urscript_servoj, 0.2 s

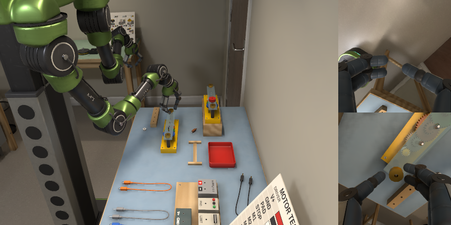R joints -62 23 86 -12 -71 -162, 375 287 99, 0 -1 -100, -72 -70 0, 31, tips 0 -25 146, 12 24 147, -12 24 147. L joints 95 22 94 35 -95 127, 100 759 142, 0 0 -100, 85 53 0, 22, tips 0 20 130, 12 -19 130, -12 -19 131. Torso joints 596. Base. Camera 499 -1005 851, -9 85 -51, 100 7 -5
servoj([-1.0835, 0.4030, 1.4966, -0.2176, -1.2360, -2.8309]) # right
rq_move(191) # right
set_thumb([0.000, -0.025, 0.146]) # right
set_index([0.012, 0.024, 0.147]) # right
set_middle([-0.012, 0.024, 0.147]) # right
servoj([1.6525, 0.3912, 1.6473, 0.6119, -1.6544, 2.2210]) # left
rq_move(211) # left
set_thumb([0.000, 0.020, 0.130]) # left
set_index([0.012, -0.019, 0.130]) # left
set_middle([-0.012, -0.019, 0.131]) # left
set_torso([0.596])
set_base([0.000, 0.000, 0.0000])

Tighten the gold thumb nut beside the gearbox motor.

servoj([-1.0813, 0.4021, 1.4975, -0.2098, -1.2340, -2.8381]) # right
set_thumb([0.000, -0.025, 0.145]) # right
set_index([0.012, 0.023, 0.147]) # right
rq_move(210) # left
set_base([0.000, 0.000, 0.0003])
